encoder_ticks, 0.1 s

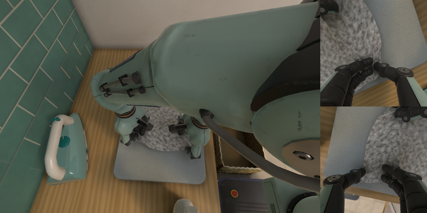R joints -73 86 -3 33 -27 86 36, 292 515 43, 2 13 -99, 98 20 5, 41, tips 0 -32 176, 15 31 178, -15 31 178. L joints 50 17 -11 100 -24 54 -94, 311 700 41, 0 0 -100, -91 42 0, 0, tips 0 11 174, 15 -10 176, -15 -12 177. Torso joints 530. Camera 97 571 604, 51 7 -86, 6 -100 -5
1220,3031,2010,2427,1746,3023,2456,41,0,-32,176,15,31,178,-15,31,178,2618,2240,1925,3186,1779,2665,981,0,0,11,174,15,-10,176,-15,-12,177,530

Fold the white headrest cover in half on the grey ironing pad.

1222,3037,2007,2415,1742,3026,2453,8,0,-10,169,15,14,173,-15,15,173,2618,2242,1925,3185,1780,2665,981,0,0,-5,166,15,1,171,-15,3,171,530
